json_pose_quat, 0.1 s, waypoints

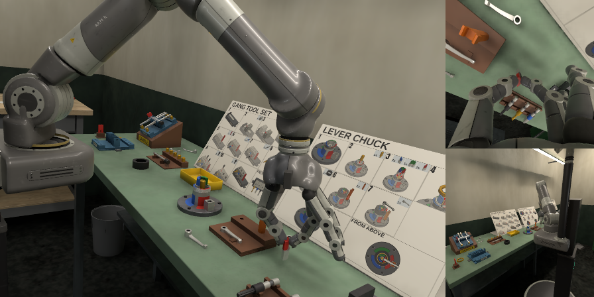R 368 -525 72, 5 -9 -99, 45 -89 11, 2, tips 0 -15 175, 30 98 175, 0 11 178, -30 99 175. Base. Camera -191 -857 390, 69 68 -24, 72 -69 12
{"arm": {"position": [0.368, -0.525, 0.072], "rotation": [0.051, 0.972, 0.230, 0.014], "gripper": 0.002, "thumb": [0.000, -0.015, 0.175], "index": [0.030, 0.098, 0.175], "middle": [0.000, 0.011, 0.178], "ring": [-0.030, 0.099, 0.175]}, "base": [0.000, 0.000, 0.000]}

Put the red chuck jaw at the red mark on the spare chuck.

{"arm": {"position": [0.368, -0.525, 0.087], "rotation": [0.051, 0.973, 0.226, 0.015], "gripper": 0.001, "thumb": [0.000, -0.006, 0.172], "index": [0.030, 0.095, 0.176], "middle": [0.000, -0.002, 0.172], "ring": [-0.030, 0.098, 0.176]}, "base": [0.000, 0.000, 0.001]}
